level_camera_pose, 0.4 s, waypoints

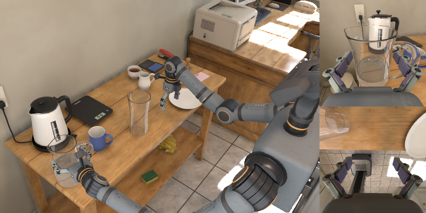R 102 927 1188, 0 100 0, 60 0 80, 106. L -320 913 814, -66 11 74, 75 0 67, 106. Camera 1066, 3 62 78, 100 -6 0
R526732547500600500560500580106 L420728454434511574575500567106

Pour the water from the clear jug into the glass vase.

R525732547500600500560500580106 L416728458434512574574500567106
